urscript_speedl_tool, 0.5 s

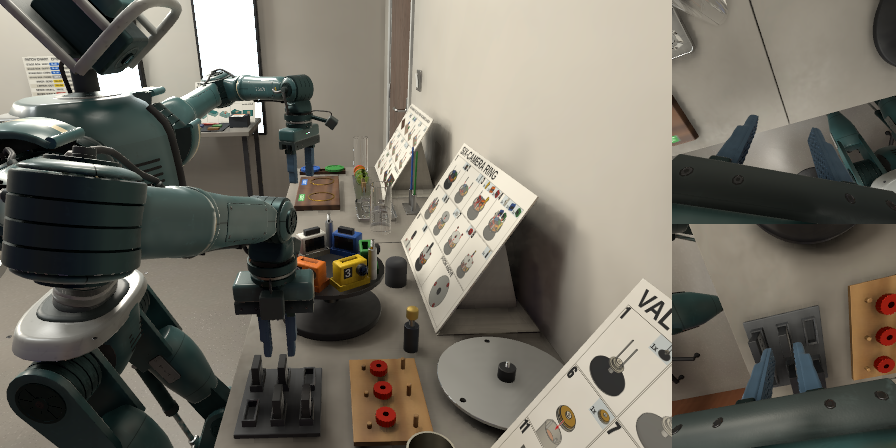R -96 428 570, 0 100 0, 100 0 1, 24. L -93 308 1103, 0 100 0, -49 0 -87, 62. Base. Camera 505, -1 37 93, 100 2 0

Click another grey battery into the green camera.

speedl(in_tool([0.000, 0.002, 0.050, 0.00, 0.00, 0.00]), a=5) # right
rq_move(199) # right
speedl(in_tool([0.000, 0.000, 0.000, 0.00, 0.00, 0.00]), a=5) # left
rq_move(111) # left
set_base([0.000, 0.000, 0.000])
